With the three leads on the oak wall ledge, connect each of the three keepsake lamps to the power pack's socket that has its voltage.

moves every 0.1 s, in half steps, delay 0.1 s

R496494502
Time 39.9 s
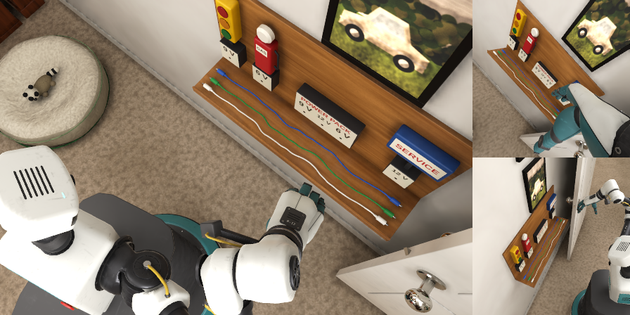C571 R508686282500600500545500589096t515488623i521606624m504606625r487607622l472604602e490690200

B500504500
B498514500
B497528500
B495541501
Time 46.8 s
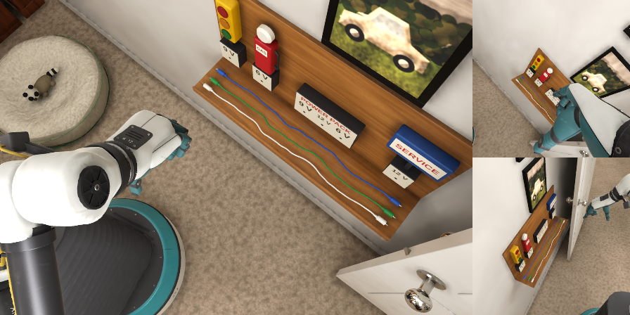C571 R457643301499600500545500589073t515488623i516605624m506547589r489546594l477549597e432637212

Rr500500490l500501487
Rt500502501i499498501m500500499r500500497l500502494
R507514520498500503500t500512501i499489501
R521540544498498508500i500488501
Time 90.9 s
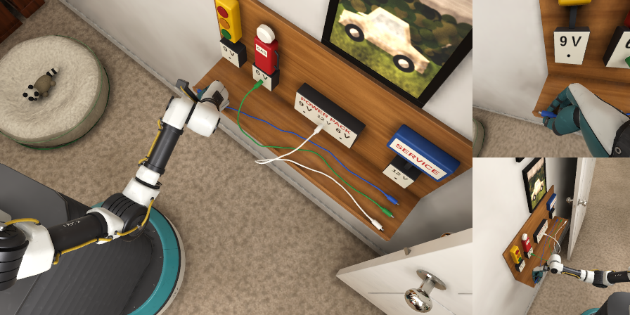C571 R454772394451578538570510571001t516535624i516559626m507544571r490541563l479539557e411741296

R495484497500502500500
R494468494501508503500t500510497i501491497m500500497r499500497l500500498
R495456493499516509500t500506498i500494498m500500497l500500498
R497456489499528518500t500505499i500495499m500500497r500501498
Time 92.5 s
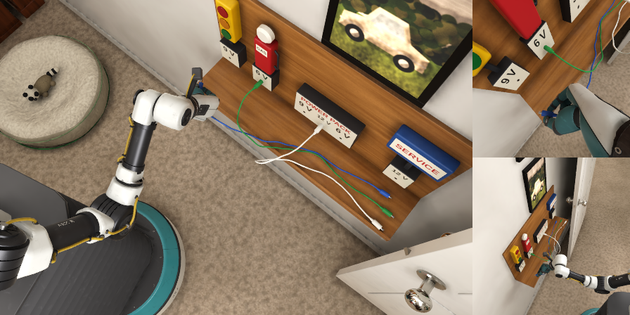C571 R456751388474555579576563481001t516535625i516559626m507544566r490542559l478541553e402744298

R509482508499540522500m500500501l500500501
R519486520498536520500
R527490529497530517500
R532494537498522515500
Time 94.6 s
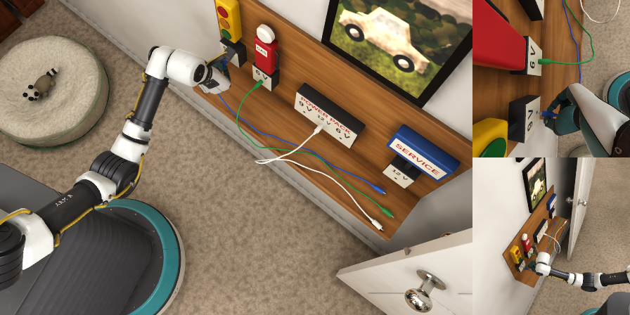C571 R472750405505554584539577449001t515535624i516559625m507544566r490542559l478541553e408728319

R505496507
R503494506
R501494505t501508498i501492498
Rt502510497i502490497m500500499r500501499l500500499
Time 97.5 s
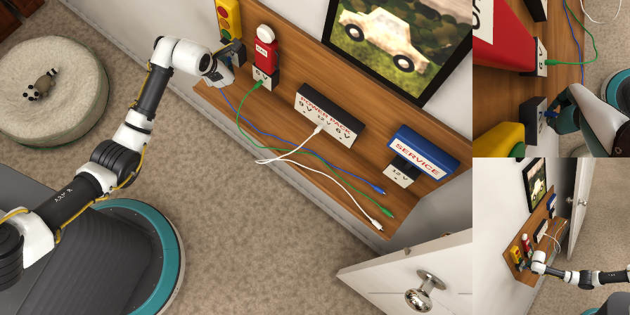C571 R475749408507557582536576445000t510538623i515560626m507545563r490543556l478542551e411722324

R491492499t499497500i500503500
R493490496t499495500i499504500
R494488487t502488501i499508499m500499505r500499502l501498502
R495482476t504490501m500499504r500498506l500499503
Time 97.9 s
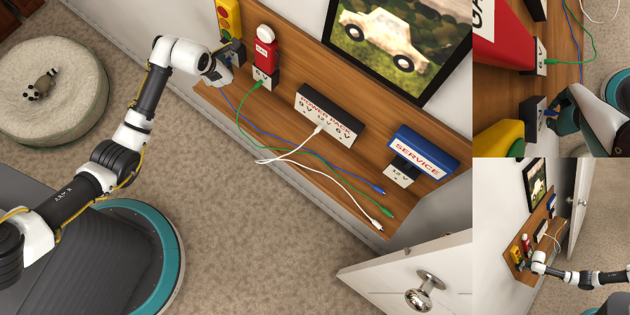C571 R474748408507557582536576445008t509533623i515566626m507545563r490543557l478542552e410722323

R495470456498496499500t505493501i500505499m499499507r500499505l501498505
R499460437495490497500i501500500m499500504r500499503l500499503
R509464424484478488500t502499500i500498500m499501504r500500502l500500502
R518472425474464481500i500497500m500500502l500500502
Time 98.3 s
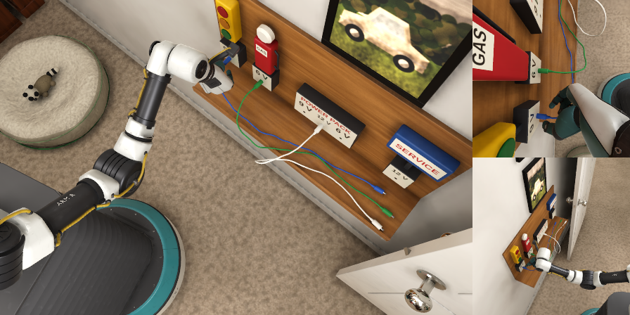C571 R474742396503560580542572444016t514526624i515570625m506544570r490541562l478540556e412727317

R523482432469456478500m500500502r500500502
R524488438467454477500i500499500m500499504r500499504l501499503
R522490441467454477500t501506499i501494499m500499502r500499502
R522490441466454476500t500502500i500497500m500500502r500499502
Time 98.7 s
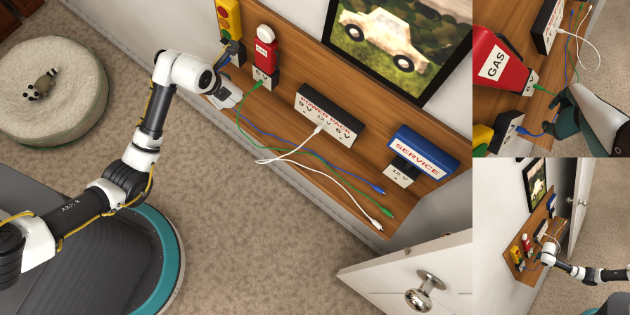C571 R478741384492574566565554447015t515526624i515569625m506543573r490541565l479539558e416728313

R521492443466452476500t501507498i501492498r499500500
R521492443467454477500t500498500i499501500r500500501
R520494445467454477500t500498501m500500501
R521494447467454477500i499503501
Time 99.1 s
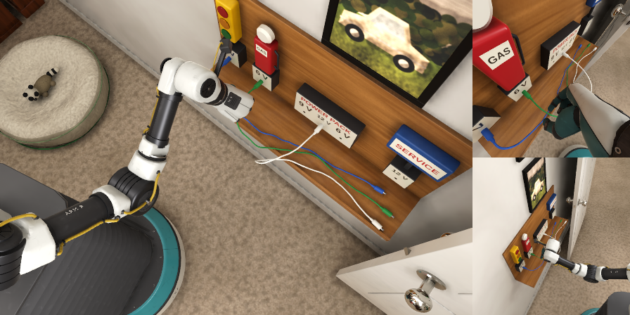C571 R483740372487589544587531462009t515530623i515564624m506544574r490540566l479539559e419729309

R522498453467454477500
R523496456467454477500
R522500457467454477500
R522500457467454477500
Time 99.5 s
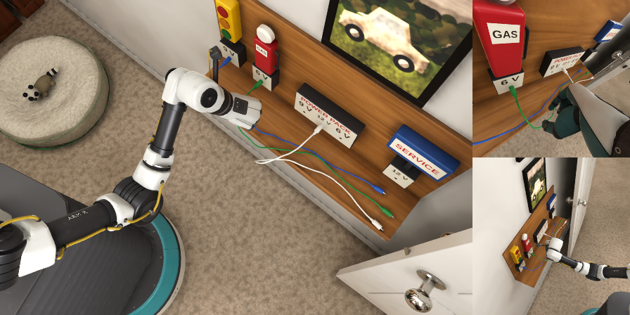C571 R489741360493599515599508492012t515527625i515566625m506543574r490540566l479539559e422732302

R524504458468454475500
R523504460468454475500
R524506463467452477500
R523506465467452477500
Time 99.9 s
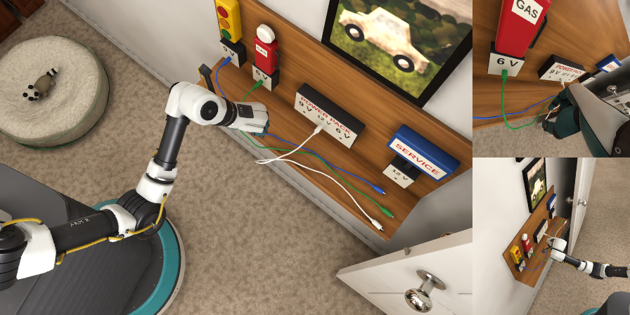C571 R494742352506600495598495520012t515527625i515566625m506543574r490540566l479539559e423734296

R524508466467454477500
R523510465467454477500
R524510466468454475500
R524510466468454475500
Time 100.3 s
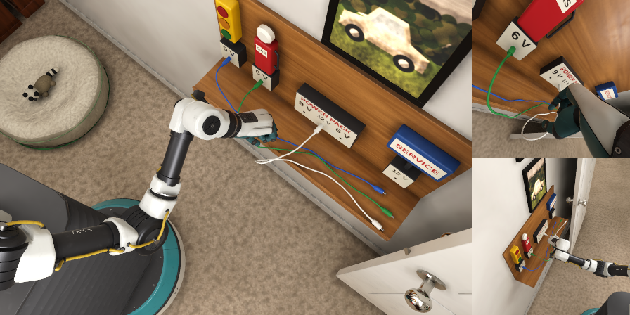C571 R501745344529593476582488556012t515527625i515566625m506543574r490540566l479539559e425737284

R522510466467454477500
R523510465467454477500
R524512463467454477500
R524510466469456478500
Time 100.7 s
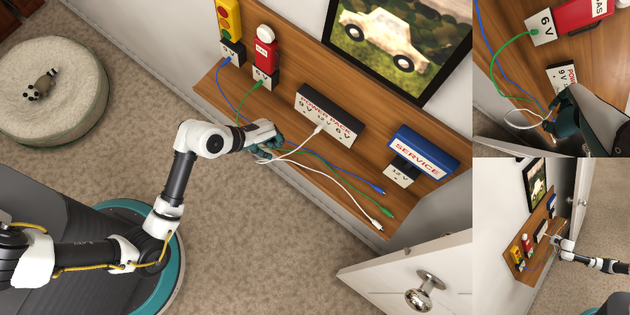C571 R506747338549582470561492579012t515527625i515566625m506543574r490540566l479539559e426738274

R519508472476462482500
R512504479483472486500
R505502487491486492500
hold
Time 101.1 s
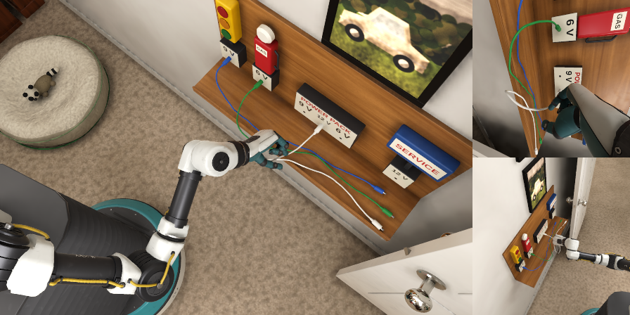C571 R510748332566570471540500591012t515527625i515566625m506543574r490540566l479539559e429736261

hold
R497496501500500500500
hold
B502498497
B510493488
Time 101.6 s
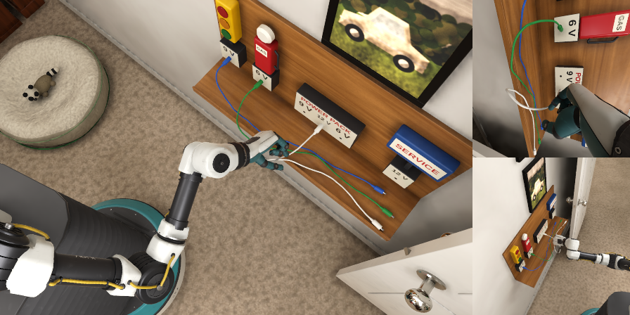C571 R511748331566569471540500592012t515527625i515566625m506543574r490540566l479539559e430736259

B520486476
B529480465
B536475457
B540471451
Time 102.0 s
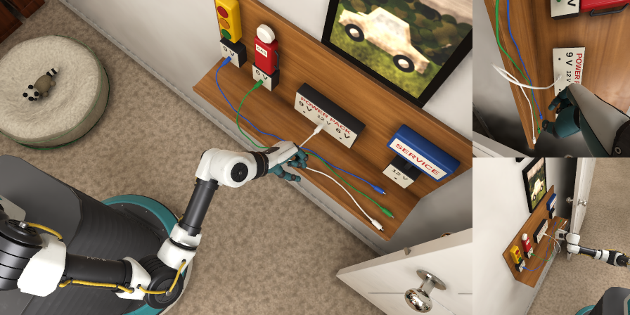C571 R528749321563570465549500587012t515527625i515566625m506543574r490540566l479539559e440736257

B542468448
R498496499 B540470450
B537473454
B530479464
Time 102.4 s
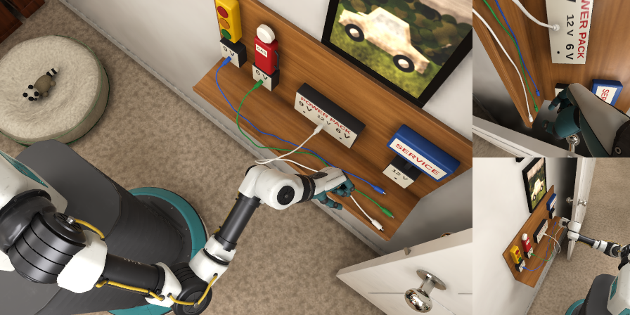C571 R552749301556570456561500579012t515527625i515566625m506543574r490540566l479539559e455736251

B522485474
B511493487
hold
hold
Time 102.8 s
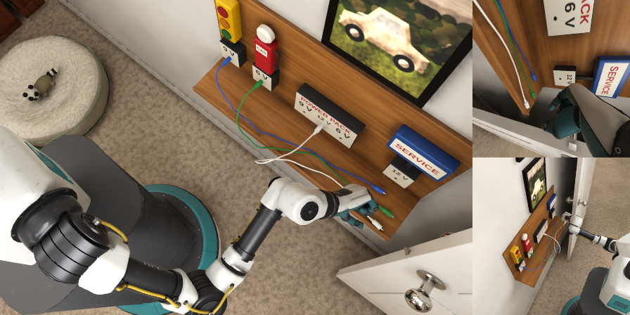C571 R559749294554570453565500576012t515527625i515566625m506543574r490540566l479539559e459736248

hold
hold
hold
hold
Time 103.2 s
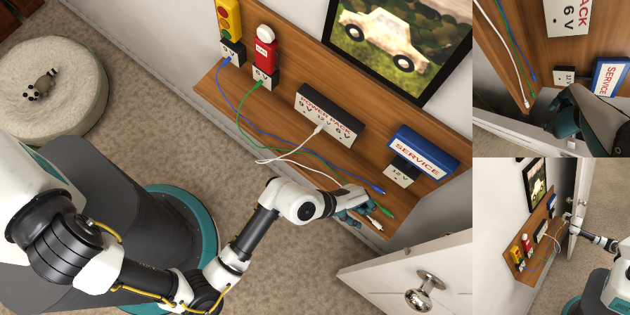C571 R558749294554570453565500576012t515527625i515566625m506543574r490540566l479539559e459736249

hold
hold
R505506507
R517518516
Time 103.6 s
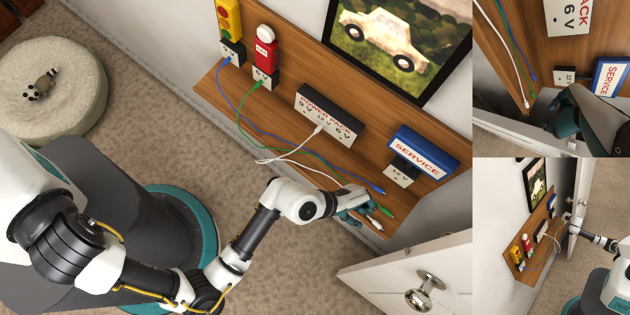C571 R558749294554569453565500576012t515527625i515566625m506543574r490540566l479539559e459736249

R527530525500502500500
R532536530
R534540532500502498500
R534540532500502498500
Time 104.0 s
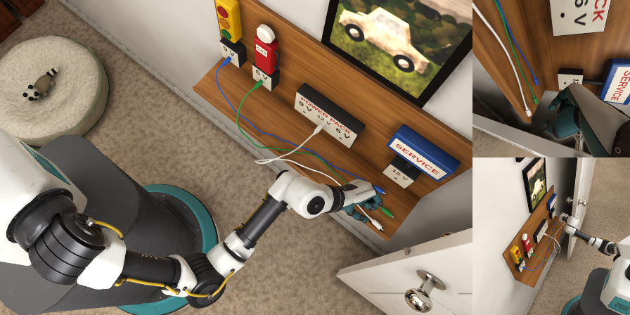C571 R565757300554570452566500575012t515527625i515566625m506543574r490540566l479539559e460738261

R534540532500502498500
R532538530500502500500
R525530524500502500500
R517518516
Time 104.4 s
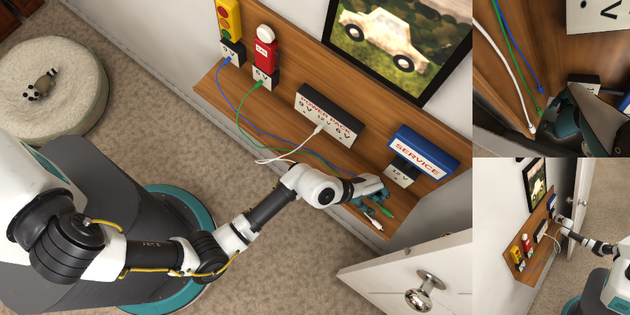C571 R572765305553570451567501574012t515527625i515566625m506543574r490540566l479539559e462737273

R507506506
hold
hold
hold
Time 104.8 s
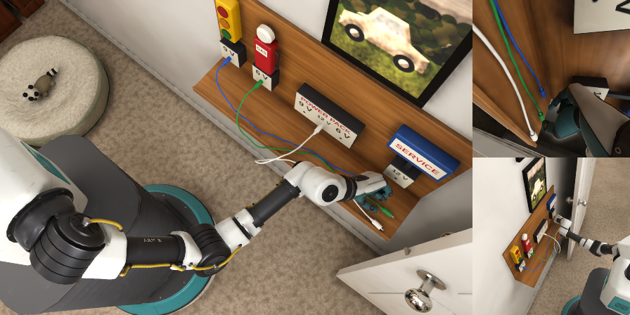C571 R573766306553569451568500574012t515527625i515566625m506543574r490540566l479539559e463737274

hold
R510500494
R520504486500502498500
R524512483
R520518484
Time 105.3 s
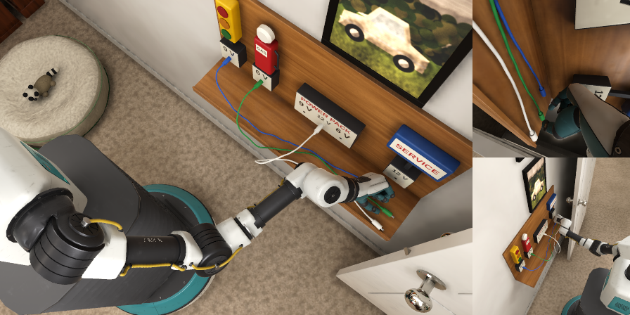C571 R576767305553569451568500573012t515527625i515566625m506543574r490540566l479539559e464736275

R512518490500500500500
R505516495
R498510498
R496508499
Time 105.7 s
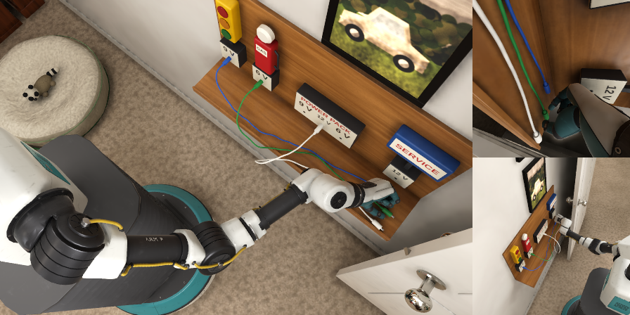C571 R579772303553569451568500573012t515527625i515566625m506543574r490540566l479539559e466735276

hold
hold
R498498500
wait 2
Rt502500499
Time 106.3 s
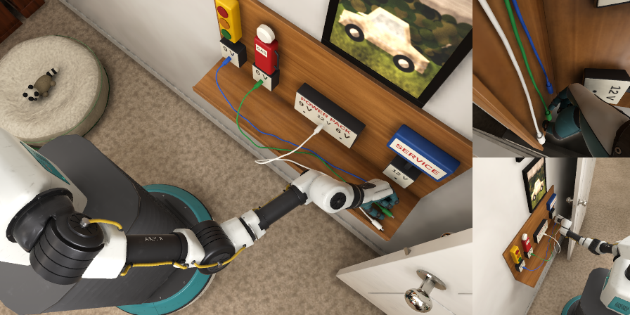C571 R579773303553569451568500573012t514527625i515566625m506543574r490540566l479539559e466735276

Rt501507499i500496500
R498496500t501507500
Rt501504500i501495500
Rt501503500i501494500
Rt501504500i501495500
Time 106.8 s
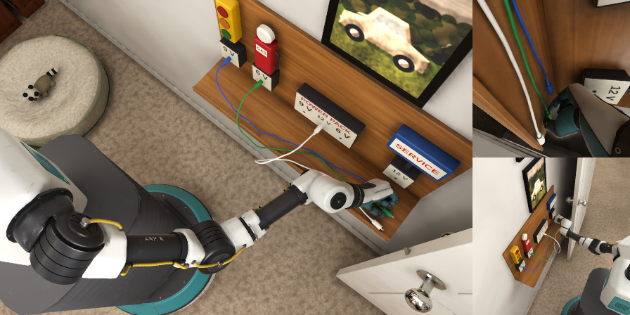C571 R579773303553569451568500573005t515533624i515563626m506543574r490540566l479539559e466734276

Ri500494500
Rt500504500i501493499
R496496499t500501500i501496499
R497492497t500504499i501494498m500500498r500500498l500500499
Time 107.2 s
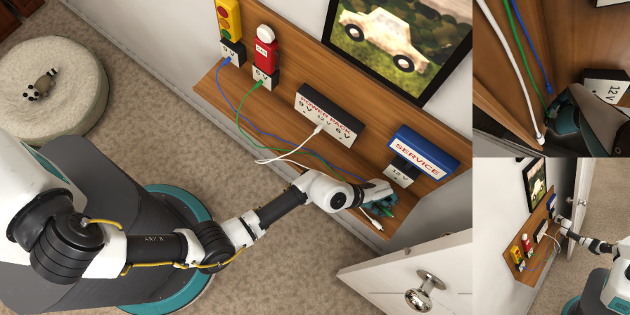C571 R579772303553569451568500573001t515535625i515559626m506543574r490540566l479539559e466735276

R495484497m500500497r500500497l500500498
R491474496t501507498i501494498l500500497
R475474490505500495500m500500497r500500497
R458480487510500492500
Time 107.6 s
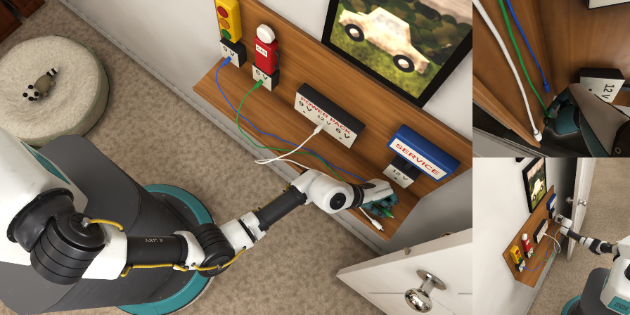C571 R578770302553569451568499573001t515535625i516558626m506544572r491540564l479539557e465735274

R443488481513498489500t501505499m500500497r499501498l500501498
R441490481513498487500
R445500482513498487500
R454504486513498489500
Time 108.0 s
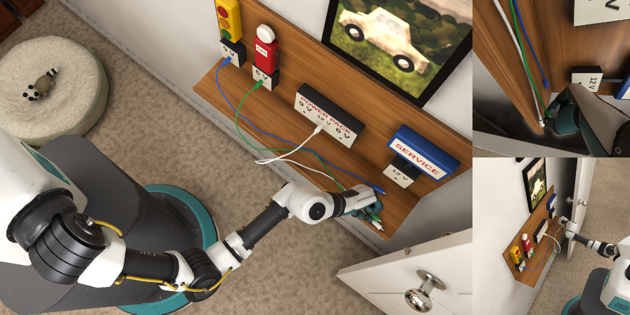C571 R567768299559569458567487573001t515535625i516558626m506544569r490541561l478540555e457740261

R471508492510498492500
R486508497505498495500
R496506501503500497500
hold
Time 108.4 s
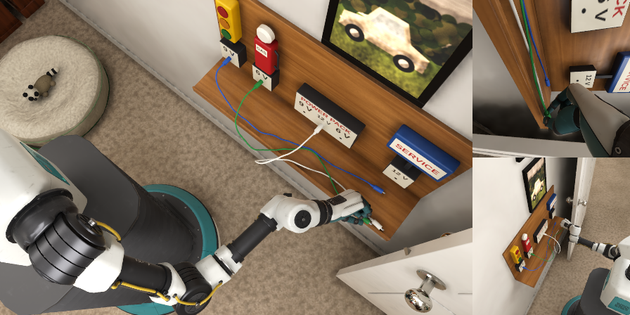C571 R563770297563568463565479573001t515535625i516558626m506544569r490541561l478540555e451742253

hold
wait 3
R500494500
hold
hold
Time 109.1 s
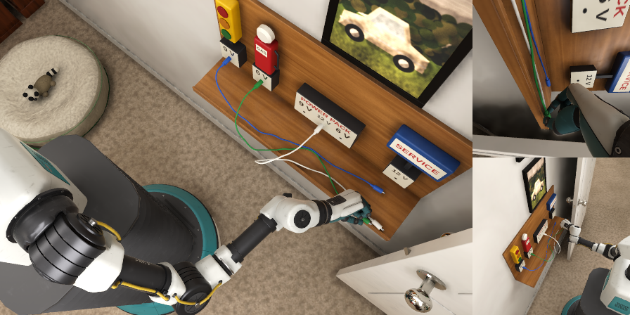C571 R563770297563568463565479573001t516535625i516558626m506544569r490541561l478540555e451742253

hold
R498500500
R500502500t500505498i500496499l501500500
R500504502m500500501l501500501
R500502502t500504499r500500501
R498502502t500503499m500500502
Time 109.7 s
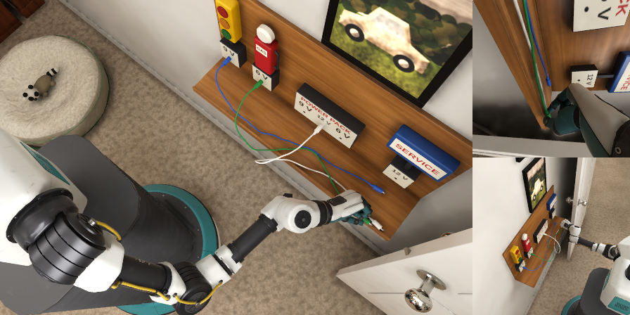C571 R563771297563568463565479573001t515535624i516559626m506544569r490541561l479540555e451742254

R498502502r500500501l500500501
Rr500500501
Rm500500501l500499501
hold
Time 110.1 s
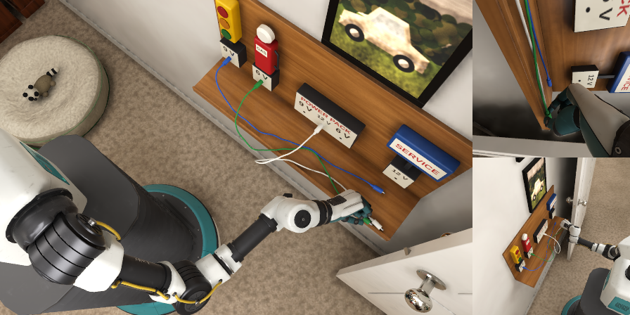C571 R563772298564568463565479573001t514535624i516559626m506544571r490541562l478540556e451742254

Rr500500501l501500501
hold
Rt501502500m500500501
R498502500
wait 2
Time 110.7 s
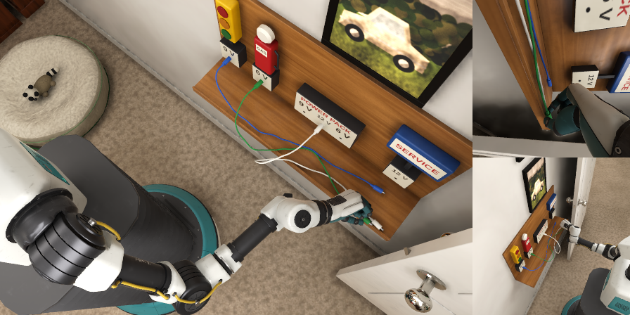C571 R563772298564568463565479573002t514534625i516559626m507544572r490541564l479540557e451742254

hold
hold
R498494500
R498490500t501507498i501492498m500500499
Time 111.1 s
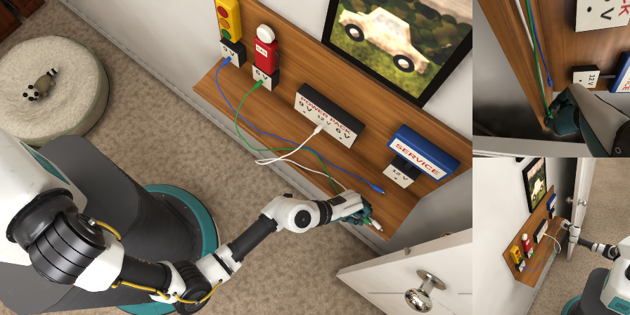C571 R563772298564568463565479573002t514534625i516559626m507544572r490541564l479540557e451742254

R498486500m500500497r500500498l500500498
R496478501r500500497
R492464500498496500500m500500497l500500498
R485448501494488501500m500500498r500500498l500501498
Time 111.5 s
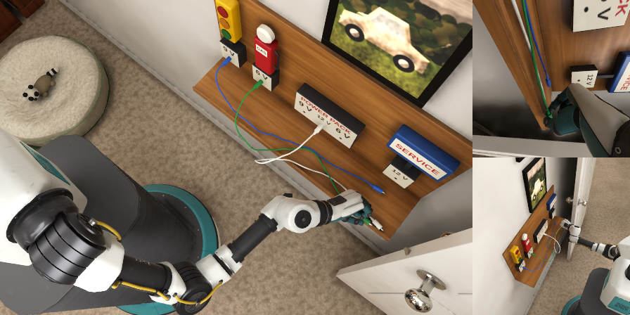C571 R563770297563568463565479573001t515535625i516558626m507544570r490541562l479540556e451742253

R472440506488472499500
R461436512482456500500
R453436516479446502500
R453438518477444501500t501508498i501492498m500500499r500501499
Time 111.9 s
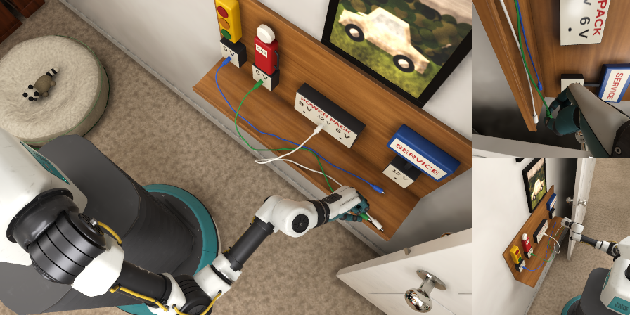C571 R559760299569565469551485584001t515535625i516558626m507544568r490541560l478541554e452739243

R454446525477444501500t501509497i502491497m500500498r500501498l500500499
R455454529477444501500t501510497i502489496m500500497l500500498
R455464535477444501500t501512497m500500497r500501497l500501498
R457472538479444502500t502513496i502488496
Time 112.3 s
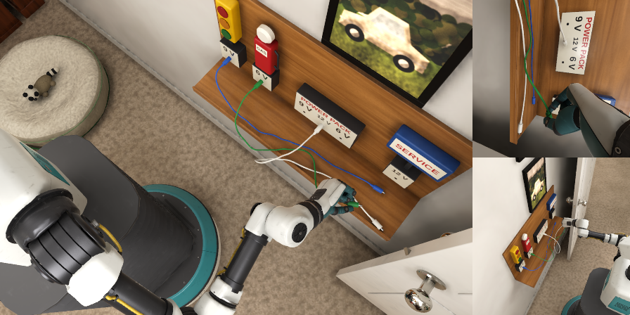C571 R549748305578562490511502599001t515535624i516557626m507544566r490542559l478541553e459723225

R460480542479444502500m500501498l500501499
R463488545477446501500r500501499
R464492551477446501500i501487495
R465496554479446502500
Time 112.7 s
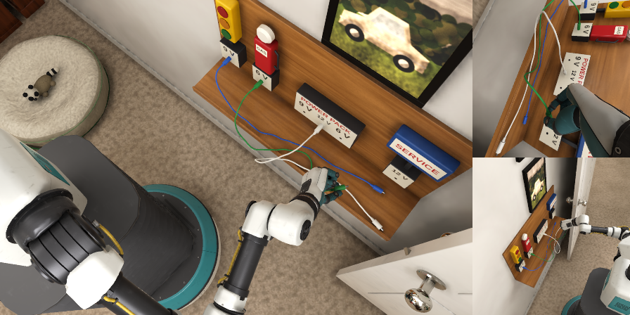C571 R542746312578562508478516596001t515535624i517558626m507545564r490543557l478542552e464717224

R471498557479446502500
R481500559479450502500
R497504561484458500500
R511508562488466499500
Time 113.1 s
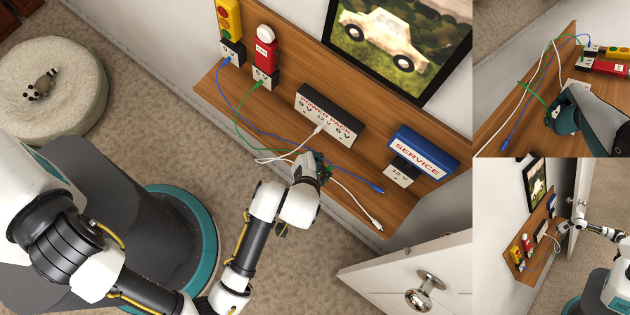C571 R537746324571565526445528579001t515535624i516557626m507545563r490543556l478542551e466725237

R520510556490476500500
R525508546494486501500t502512496i502489496m500500499l501500499
R521506533496492501500t502513496i502488496
R514502521498494500500t502511497i502489497
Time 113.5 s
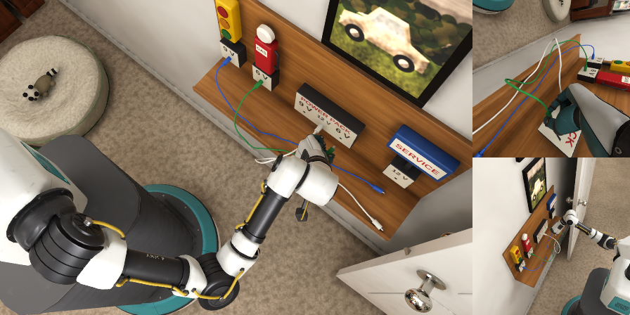C571 R541749337565568535431533564001t515535624i516557626m507545563r490543556l478542551e469731262

R506498511t501508498i501493498
Rt501506498i501493498m500500502r500499501l500499501
Rm500499503r500499502l500499502
hold
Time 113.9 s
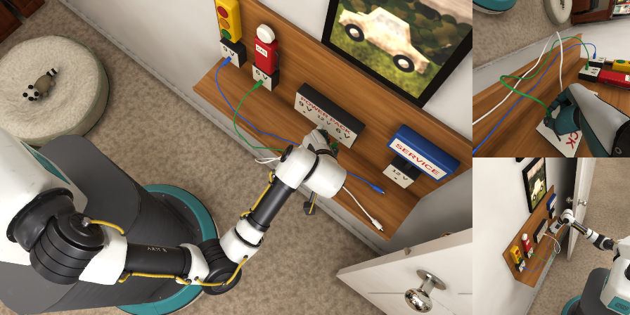C571 R542749339564568536430534563002t515535625i516558626m507545563r490543556l478542551e470731265

Rm500499502r500499502l501500502
hold
hold
hold
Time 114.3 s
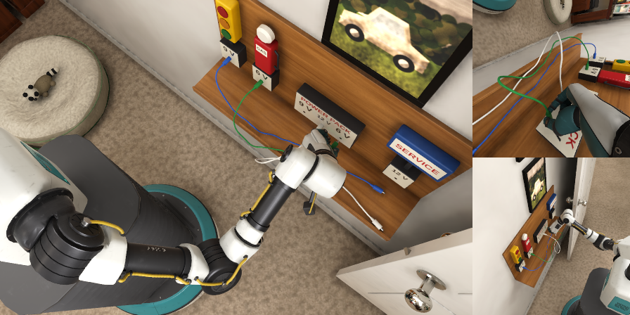C571 R542749339564568536430534563001t515534624i516558626m507544566r490541559l479541553e470731265

R499500504498498500500t502508498
R503500507
R504500509i501492497r499501499
R504498509
R504496509m500501499l500500499
